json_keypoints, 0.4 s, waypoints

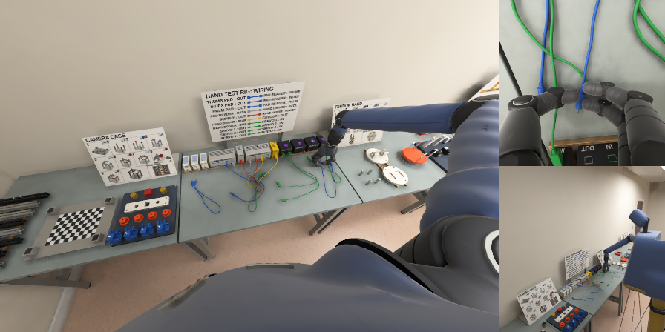R 708 -630 5, 0 0 -100, 20 98 0, 3, tips 0 -15 159, 15 10 160, -15 11 160. Base. Head -12 52. Camera 130 -25 877, 60 -12 -79, -21 -98 0
{"arm": {"points": [707.2, -629.8, 124.8, 705.2, -641.5, 4.8, 709.8, -618.9, 4.7], "thumb": [0.0, -14.8, 158.7], "index": [15.2, 10.4, 159.7], "middle": [-15.2, 11.0, 160.2]}, "base": [0.0, 0.0, 0.000], "head": [-0.208, 0.907]}

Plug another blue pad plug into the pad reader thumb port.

{"arm": {"points": [707.0, -629.7, 125.0, 705.5, -639.9, 5.0, 709.5, -620.3, 5.0], "thumb": [0.0, -9.8, 156.7], "index": [15.2, 7.4, 158.7], "middle": [-15.2, 6.5, 158.2]}, "base": [0.1, 0.0, 0.001]}
